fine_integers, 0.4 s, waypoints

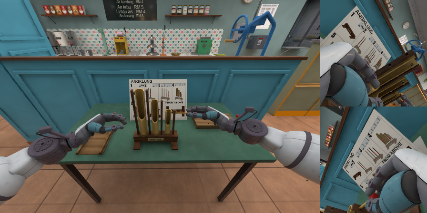R 692 -151 200, 1 100 0, 98 -1 -18, 2, tips 22 47 153, 34 71 154, 9 69 154. L 618 176 203, 1 -100 -1, -100 -1 0, 20, tips 21 -38 153, 30 -78 154, 5 -78 155. Base. Head 0 33. Camera 263 0 522, 84 0 -55, 0 -100 0
69245,-15117,19992,-12956,-10661,-10866,238,2210,4740,15318,3369,7109,15435,915,6928,15391,61798,17578,20270,12203,-12096,12173,1989,2108,-3774,15303,2988,-7806,15417,539,-7799,15466,0,0,0,11,5777

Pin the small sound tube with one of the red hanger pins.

69110,-14482,19933,-12975,-10656,-10880,0,2368,5593,15077,3251,6456,15235,893,6570,15230,61795,17582,20269,12204,-12095,12173,1994,2100,-3783,15302,2986,-7852,15422,537,-7803,15467,-2,0,0,18,5782
